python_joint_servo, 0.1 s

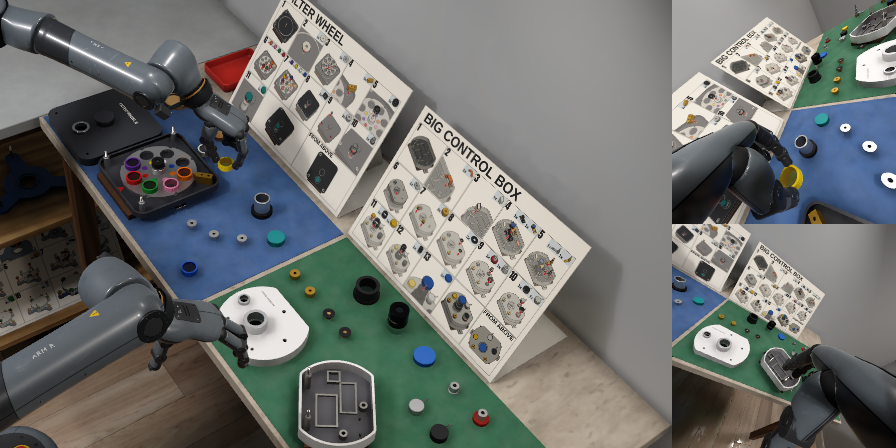R joints 72 121 -59 120 -77 59 -156, 465 -317 1073, 0 0 -100, 100 0 0, 96, tips 17 -13 122, 29 106 123, 6 107 125, -18 107 121. L joints 80 75 -78 104 84 -47 22, 656 202 959, 0 0 -100, -88 48 0, 14, tips 16 -25 123, 25 -67 125, 6 -45 64, -13 -42 57. Torso joints 579. Base. Camera 291 -1117 2180, 30 64 -71, 93 -35 8
right.servo_j([1.261, 2.106, -1.033, 2.099, -1.352, 1.035, -2.721])
right.gripper.move(0.096)
right.move_thumb(0.017, -0.013, 0.122)
right.move_index(0.029, 0.106, 0.123)
right.move_middle(0.006, 0.107, 0.125)
right.move_ring(-0.018, 0.107, 0.121)
left.servo_j([1.394, 1.307, -1.365, 1.809, 1.471, -0.816, 0.387])
left.gripper.move(0.014)
left.move_thumb(0.016, -0.025, 0.123)
left.move_index(0.025, -0.067, 0.125)
left.move_middle(0.006, -0.045, 0.064)
left.move_ring(-0.013, -0.042, 0.057)
torso.move(0.579)
base.move(0.000, 0.000, 0.000)

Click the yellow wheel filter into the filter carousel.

right.servo_j([1.261, 2.106, -1.033, 2.099, -1.354, 1.035, -2.720])
left.servo_j([1.362, 1.432, -1.353, 1.918, 1.475, -0.810, 0.398])
left.gripper.move(0.000)
left.move_thumb(0.018, -0.033, 0.122)
left.move_index(0.024, -0.059, 0.123)
